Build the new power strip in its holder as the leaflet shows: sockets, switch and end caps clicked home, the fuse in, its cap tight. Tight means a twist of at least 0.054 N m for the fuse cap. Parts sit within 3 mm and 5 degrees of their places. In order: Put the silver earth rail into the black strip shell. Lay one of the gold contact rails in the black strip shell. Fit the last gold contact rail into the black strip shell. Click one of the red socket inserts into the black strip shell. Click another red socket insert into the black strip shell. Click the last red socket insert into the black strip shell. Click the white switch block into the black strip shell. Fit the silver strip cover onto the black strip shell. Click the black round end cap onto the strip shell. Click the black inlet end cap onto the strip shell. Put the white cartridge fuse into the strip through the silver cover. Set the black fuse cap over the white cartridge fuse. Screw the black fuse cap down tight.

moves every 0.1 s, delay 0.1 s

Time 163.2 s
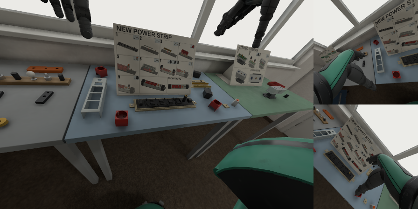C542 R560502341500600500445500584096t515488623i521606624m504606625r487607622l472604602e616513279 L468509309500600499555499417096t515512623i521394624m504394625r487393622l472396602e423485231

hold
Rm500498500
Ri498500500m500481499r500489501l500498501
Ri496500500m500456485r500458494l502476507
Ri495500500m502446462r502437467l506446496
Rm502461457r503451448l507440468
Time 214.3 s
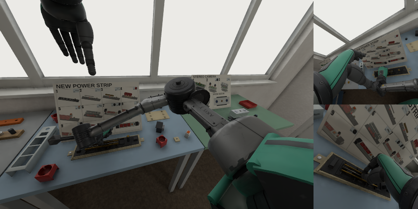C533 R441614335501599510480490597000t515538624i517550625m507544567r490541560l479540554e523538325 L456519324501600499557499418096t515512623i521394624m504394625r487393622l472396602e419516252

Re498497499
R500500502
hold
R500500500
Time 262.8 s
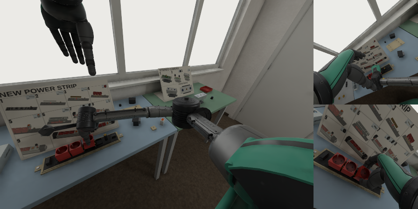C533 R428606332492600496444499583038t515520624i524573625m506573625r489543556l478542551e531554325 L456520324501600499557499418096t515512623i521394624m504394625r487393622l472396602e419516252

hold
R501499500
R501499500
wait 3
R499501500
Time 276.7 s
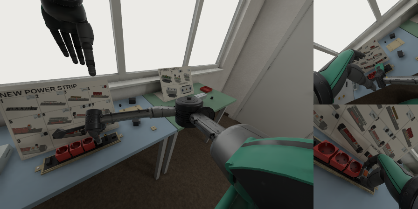C533 R435611338501600502444499583025t516526624i524566625m506566625r490542556l478541551e534554326 L456520324501600499557499418096t515512623i521394624m504394625r487393622l472396602e419516252

hold
R500502500
R500505500
R500507500
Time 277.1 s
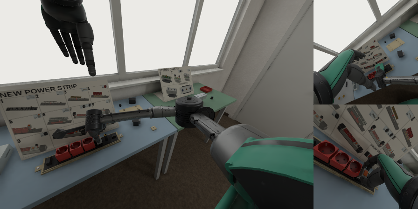C533 R435611338501600502444499583025t515526624i524566625m506566624r490542556l478541551e534554326 L456520324501600499557499418096t515512623i521394624m504394625r487393622l472396602e419516252

R500510500
R500512500t501520494i498490498m500491498r500501500
R501513500
R501512500
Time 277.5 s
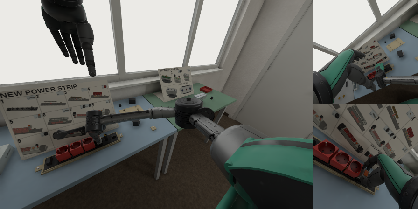C533 R435612338500600502444498583025t515526624i524565625m506566624r490543556l478541551e533555326 L456520325500600499557499418096t515512623i521394624m504394625r487393622l472396602e418516252

R501511500
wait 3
Li501500500r500508501l500502501
Li502500500m501500500r500538496l502520507
Li502500500m502500500r502562471l505551498
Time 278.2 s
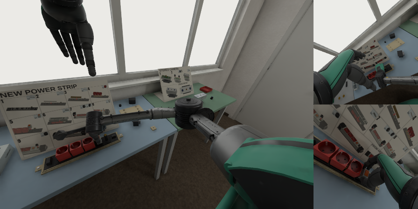C533 R435613338500600502444498583025t514526624i523566625m506566625r490543556l478541551e533555326 L456520325501600499557499418096t515512623i521394624m504394625r488395622l472396603e418516252

Lr502552450l507561471
Lr503524452l505539452
Ll502512463
Ll500498486
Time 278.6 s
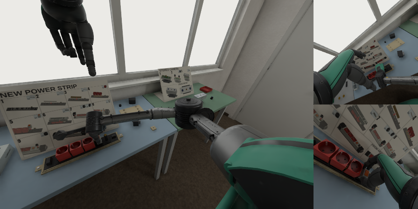C533 R435613338500600502444498583025t514526624i523566625m506566625r490543556l478541551e533555326 L456520324500600499557499418096t515512623i523394624m506394625r490460575l479462577e418516252

Ll501500498
R501507500t502511498i499495499m500496499 L490504499500497500500t500495501i500509501m500506500l500500497e492499494
R501503500t500501500i500499500m500499500 L474510495500492500500t500489501i500514501m500511500l500500497e482495487
R501500500t500499500i500501500m500501500 L460517491500487500500t500489501i501513500m500512500e473494477
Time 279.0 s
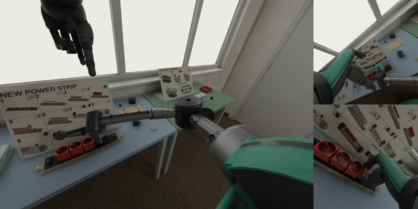C533 R435613338500600502444498583025t515526624i523566625m506566625r490543556l478541551e533555326 L455520324500600499558499418096t515511623i523397625m506395625r490460566l479461562e417516251

R500495500t500498500i500501500m500501500e501497500 L453523488500484500500t500492500i501504500m500511500e470492471
R500493499t500498500i500502500m500502500e500496501 L452526486500483500500t500495500i500502500m500505500e471489467
R501496499t500498500i500503500m500503500 L453529485500483500500t500495500i500503500e475489467
R502488501500499500500t500495500i500508500m500507500r500498503l500499502 L453528486500483500500t500483500i499510500m500507499r500499498l500500498e479491469
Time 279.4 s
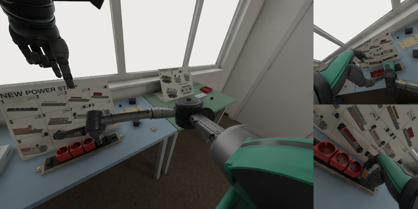C533 R435611338501600502444499583031t514523624i523569626m506569625r490543556l478541551e534554326 L435531319500600500575500434074t515498624i524409625m506409625r490460566l479461560e404512237

R506476503500498500500r500497504l501498505 L453530487499483499500t500495500i500502500m500503500r500500499l501500500e482499475
R517468508500495500500i500504500r500498507 L453530487499483499500t500503500i500497500m501500500l500500501e483508480
R533473515500492500500 L454531487500483500500r500500501e484513483
R545483521499490500500r500500504l500500502 L455532487500483501500m500498500
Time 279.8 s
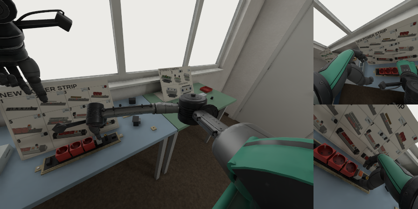C533 R438603339501600502442499581041t514519624i523575626m506575625r490540561l479539556e538550328 L418541314501600499588499452064t515491625i524413625m506413625r490460565l479461559e399512229

R549489524499489501500l500500502 L456532488500483501500
R550495523498489501500r500500502 L456534488499483500500
R549498523499489501500l500500502 L455534488500482500500
R545499521499490500500 L455534487500482501500e492515491
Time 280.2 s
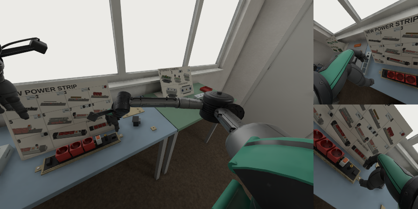C533 R457598348500600501430499572042t514518624i523575626m506575625r490540565l478539558e560547328 L400554309501600500597499474070t515496625i524411625m506411625r490460566l478461560e393519223

R538502518499492500500 L456535487500483501500e493513491
R526502512499494500500t501500500 L457535488500483500500e495512494
R512502506 L457536489500483500500
L458537488500483500500
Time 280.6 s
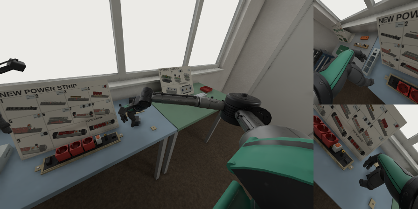C533 R473599356499600500422499562042t515518624i523575626m506575625r490540566l478539559e576545323 L380570304501600500600499502070t515496625i524411625m506411625r490460566l478461560e389526219

L459540488500483501500
L460540489500483501500
L462541490500483501500
L466543490500483500500
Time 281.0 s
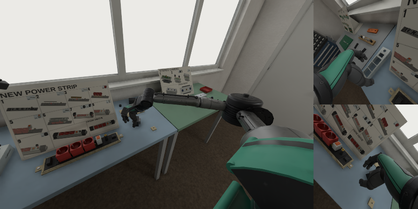C533 R473599356500600500422499562042t515518624i523575626m506575625r490540566l478539559e576545323 L365584300501600500597499523070t515496625i524411625m506411625r490460566l478461560e389532219

L469545491500483500500e505518513
L475544493500484501500
L483539495500487501500
L492528498500491501500
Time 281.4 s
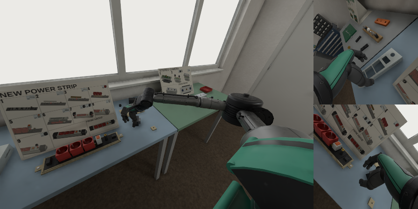C533 R473599356500600500422500562042t515518624i523575626m506575625r490540566l478539559e576545323 L352602296501600499589499545070t515496625i524411625m506411625r490460566l478461560e391540224

L498513499
hold
hold
hold
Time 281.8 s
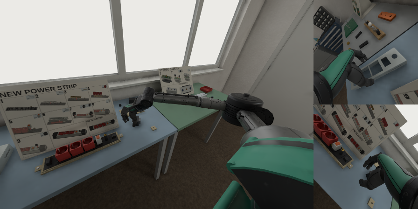C533 R473599356500600500422499562042t515518624i523575626m506575625r490540566l478539559e576545323 L350609295501600500585500552070t515496625i524411625m506411625r490460566l478461560e393543227

L500509502
L501517504501500500500
L502519503
L500513501
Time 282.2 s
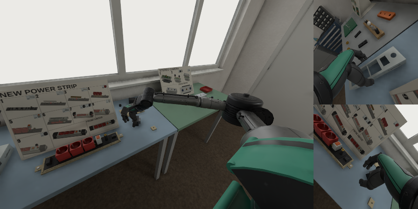C533 R473599356500600500422500562042t515518624i523575626m506575625r490540566l478539559e576545323 L350613296501600500585500552070t515496625i524411625m506411625r490460566l478461560e394545228

L500507499
hold
hold
hold
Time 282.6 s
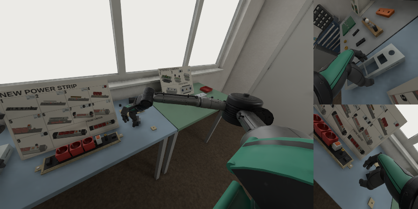C533 R473599356500600500422500562042t515518624i523575626m506575625r490540566l478539559e576545323 L350616296500600500585499552070t515496625i524411625m506411625r490460566l478461560e394547229

Lt500495500i500505500m500505500
L500500500
Li500505500m500505500
Lt500496500i500505500m500505500
Lt500496500i500505500m500505500
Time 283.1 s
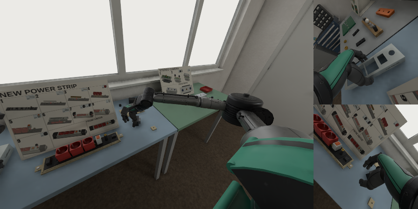C533 R473599356500600500422500562042t515518624i523575626m506575625r490540566l478539559e576545323 L350617296500600500585499552061t515491625i524415625m506416625r490460566l478461560e394547229

Lt500496500i500505500m500505500
Lt500499500i500501500m501500500
Lt500493500i500503500m500502500r500500499l501500499
Lt500485499i500506500m500506499r500500497l501500497
Lt501482498i499508499m499508498
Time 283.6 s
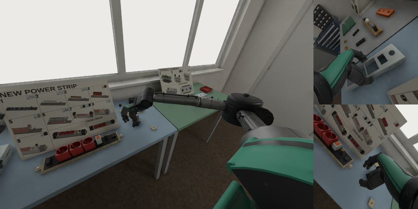C533 R473599356500600500422500562042t515518624i523575626m506575625r490540566l478539559e576545323 L350617296500600500585499552055t515489625i524419625m506419625r490460565l479461559e394547229

Lr500500497l501500497
Lt501482497i499510499m500510498r500500497l501500497
hold
Lr500500497l500500498
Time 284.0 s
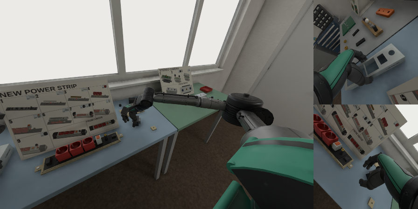C533 R473599356500600500422500562042t515518624i523575626m506575625r490540566l478539559e576545323 L350617296500600500585499552053t515488624i523420625m506420625r491460561l479461555e394547229

Ll500500498
L500497498500501500500r500499497l500500498
L500486490500506500500
L501474479500512500500r499499498l500499499e480481463
L504469467500516501500e477477446
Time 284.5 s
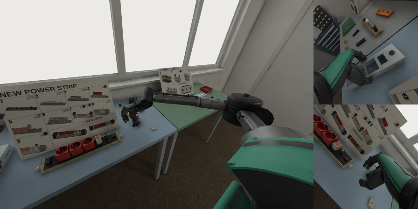C533 R473599356500600500422500562042t515518624i523575626m506575625r490540566l478539559e576545323 L350615295500600500587500549053t515488624i524420625m506420625r491459558l479461553e393546226

L511471461500519501500e480480439
R501500499 L523474466501520501500r500499499l500499499e486485443
L534476478501520500500
L542481495500520500500
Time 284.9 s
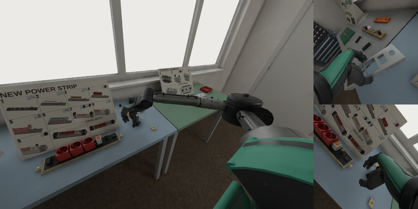C533 R473599356500600500422500562042t515518624i523575626m506575625r490540566l478539559e576545323 L356602281498600502597501523053t515488624i524420625m506420625r490458557l478459552e384537200

L545485509500521501500
L545489520500521501500
L543491525501520500500e501495512
L542493529501520500500e502495518
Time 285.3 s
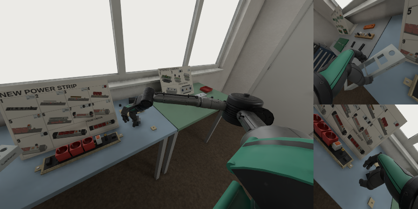C533 R473599356500600500422500562042t515518624i523575626m506575625r490540566l478539559e576545323 L374597285497600503600503494053t515488624i524420625m506420625r490458556l478459551e384535199

L541495530501520500500e503496521
L541496531501520501500
L539497531501520501500
L539498532501521500500
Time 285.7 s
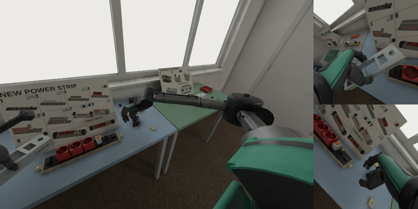C533 R473599356500600500422500562042t515518624i523575626m506575625r490540566l478539559e576545323 L388595295497600504595504470053t515488624i524420625m506420625r490458556l478459551e385534205

L538499533501520500500e506499524
L537500533502520500500e508498525
L537500534502520500500e509499525
L537501534502520500500e510502525
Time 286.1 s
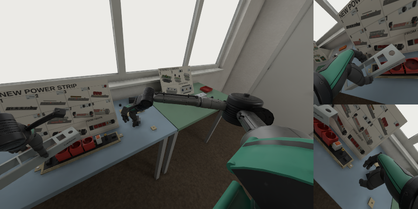C533 R473599356500600500422500562042t515518624i523575626m506575625r490540566l478539559e576545323 L404595309498600506583505445053t515488624i524420625m506420625r490458556l478459551e388534216

L536504534502520500500e511504526
L533511532502520500500e510507522
L529518528502519500500e510510520
L518527517501512500500e507514513
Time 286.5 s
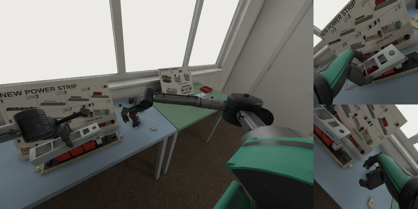C533 R473599356500600500422500562042t515518624i523575626m506575625r490540566l478539559e576545323 L420598324500600508562506421053t515488624i524420625m506420625r490458556l478459551e393537228

L507529506e505515508
L500522500e501511501
Le500504499
hold
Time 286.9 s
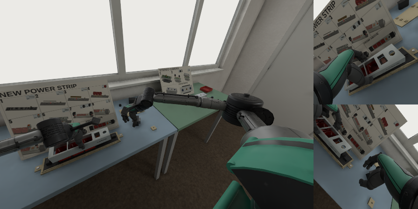C533 R473599356500600500422500562042t515518624i523575626m506575625r490540566l478539559e576545323 L423608327501600508556506417053t515488624i524420625m506420625r490458556l478459551e394541230

hold
hold
L500500499501500499500
L499502499502499499500
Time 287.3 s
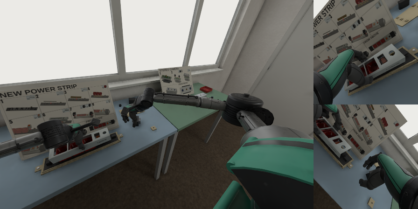C533 R473599356500600500422500562042t515518624i523575626m506575625r490540566l478539559e576545323 L423608328501600509556507417053t515488624i524420625m506420625r490458556l478459551e394541230

L498503500502499499500
L499503500
L500503501
L501502502t502482498r500499499l500499500
